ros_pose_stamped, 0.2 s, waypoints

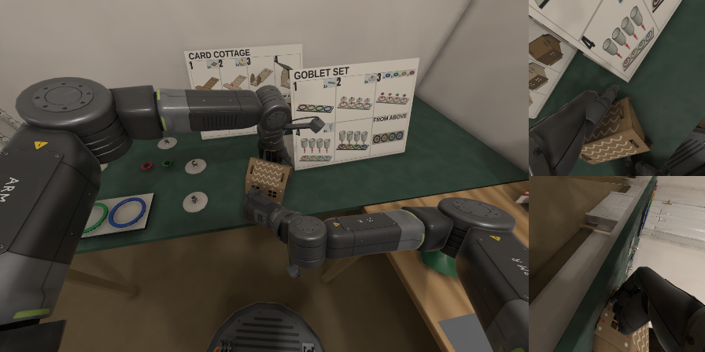R 455 34 17, 86 -3 -50, 1 100 -5, 0, tips 21 44 80, 17 49 125, 6 43 74, -10 40 66, -22 39 59. L 518 -4 47, -45 5 -89, -88 9 46, 0, tips 53 -100 82, 21 -105 125, 5 -108 125, -12 -109 120, -40 -122 86. Base. Head 3 40. Camera 165 4 472, 64 4 -77, 5 -100 -1
right_pose: {position: {x: 0.4548, y: 0.0339, z: 0.0172}, orientation: {x: -0.008, y: 0.867, z: -0.022, w: 0.497}}
right_gripper: {position: 0.0000}
right_thumb: {thumb_x: 0.0208, thumb_y: 0.0442, thumb_z: 0.0804}
right_index: {index_x: 0.0170, index_y: 0.0488, index_z: 0.1248}
right_middle: {middle_x: 0.0061, middle_y: 0.0434, middle_z: 0.0740}
right_ring: {ring_x: -0.0103, ring_y: 0.0401, ring_z: 0.0660}
right_little: {little_x: -0.0219, little_y: 0.0388, little_z: 0.0595}
left_pose: {position: {x: 0.5178, y: -0.0041, z: 0.0475}, orientation: {x: 0.651, y: -0.722, z: -0.175, w: 0.157}}
left_gripper: {position: 0.0000}
left_thumb: {thumb_x: 0.0528, thumb_y: -0.1005, thumb_z: 0.0816}
left_index: {index_x: 0.0208, index_y: -0.1046, index_z: 0.1246}
left_middle: {middle_x: 0.0053, middle_y: -0.1078, middle_z: 0.1246}
left_ring: {ring_x: -0.0115, ring_y: -0.1089, ring_z: 0.1199}
left_little: {little_x: -0.0396, little_y: -0.1222, little_z: 0.0865}
base: {forward: 0.0000, left: 0.0000, turn_left: 0.000}
head: {pan: 0.053, tilt: 0.699}

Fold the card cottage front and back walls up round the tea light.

right_pose: {position: {x: 0.4516, y: 0.0352, z: 0.0183}, orientation: {x: -0.006, y: 0.866, z: -0.025, w: 0.500}}
right_thumb: {thumb_x: 0.0208, thumb_y: 0.0444, thumb_z: 0.0805}
right_index: {index_x: 0.0160, index_y: 0.0502, index_z: 0.1249}
right_middle: {middle_x: 0.0060, middle_y: 0.0435, middle_z: 0.0738}
right_ring: {ring_x: -0.0103, ring_y: 0.0401, ring_z: 0.0659}
right_little: {little_x: -0.0218, little_y: 0.0386, little_z: 0.0598}
left_pose: {position: {x: 0.5136, y: -0.0029, z: 0.0456}, orientation: {x: 0.653, y: -0.718, z: -0.182, w: 0.162}}
left_thumb: {thumb_x: 0.0531, thumb_y: -0.1005, thumb_z: 0.0815}
left_index: {index_x: 0.0203, index_y: -0.1004, index_z: 0.1259}
left_middle: {middle_x: 0.0054, middle_y: -0.1001, middle_z: 0.1254}
left_ring: {ring_x: -0.0124, ring_y: -0.1030, ring_z: 0.1216}
left_little: {little_x: -0.0394, little_y: -0.1229, little_z: 0.0851}
base: {forward: 0.0001, left: 0.0000, turn_left: 0.000}
